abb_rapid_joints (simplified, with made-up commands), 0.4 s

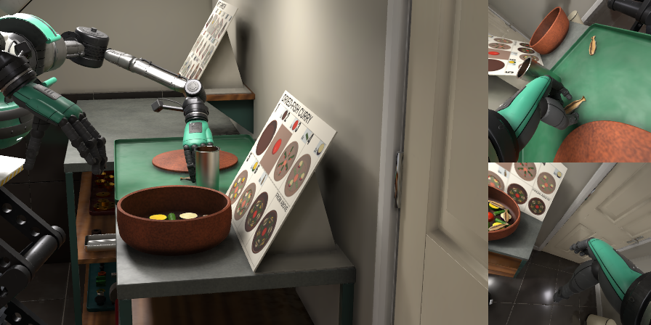R joints 73 128 -51 136 103 -55 17, 340 -400 247, 1 0 -100, 100 0 1, 96, tips 15 -12 123, 21 106 124, 4 106 125, -13 107 122, -28 104 102. L joints 88 80 -100 99 126 -57 -83, 434 320 19, 6 -2 -100, -11 99 -3, 19, tips 14 -23 124, 15 -71 126, 6 -43 74, -10 -40 66, -22 -39 60. Torso joints 239. Base. Camera 736 -1566 582, -9 96 -27, 100 9 0
T_ROB_R: MoveAbsJ [72.7,127.9,-51.4,136.1,103.4,-55.3,16.8], v10, fine, tool0;
T_ROB_R: g_MoveTo 96.0;
T_ROB_R: Set_thumb [15.0,-12.1,123.1];
T_ROB_R: Set_index [21.1,105.7,124.2];
T_ROB_R: Set_middle [4.0,106.3,125.3];
T_ROB_R: Set_ring [-12.5,106.7,121.6];
T_ROB_R: Set_little [-28.1,104.4,102.2];
T_ROB_L: MoveAbsJ [88.3,80.4,-100.0,98.8,125.5,-57.1,-83.3], v10, fine, tool0;
T_ROB_L: g_MoveTo 19.1;
T_ROB_L: Set_thumb [14.5,-23.0,124.2];
T_ROB_L: Set_index [15.3,-70.9,125.7];
T_ROB_L: Set_middle [6.0,-43.3,74.2];
T_ROB_L: Set_ring [-9.7,-40.4,66.1];
T_ROB_L: Set_little [-21.5,-39.2,59.9];
Set_torso [238.7];
Set_base [0.0,0.0,0.0];

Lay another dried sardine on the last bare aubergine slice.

T_ROB_R: MoveAbsJ [72.6,127.8,-51.4,136.1,103.4,-55.3,16.8], v10, fine, tool0;
T_ROB_R: Set_thumb [14.9,-12.0,123.1];
T_ROB_R: Set_index [21.1,105.6,124.3];
T_ROB_R: Set_ring [-12.6,106.7,121.6];
T_ROB_L: MoveAbsJ [88.2,80.4,-100.1,98.7,125.6,-57.0,-83.4], v10, fine, tool0;
T_ROB_L: g_MoveTo 11.5;
T_ROB_L: Set_thumb [15.2,-28.0,124.1];
T_ROB_L: Set_index [15.3,-64.6,125.7];
T_ROB_L: Set_middle [5.8,-43.6,73.8];
T_ROB_L: Set_ring [-9.8,-40.6,65.6];
T_ROB_L: Set_little [-21.4,-39.2,60.0];
Set_base [-0.1,-0.1,0.0];
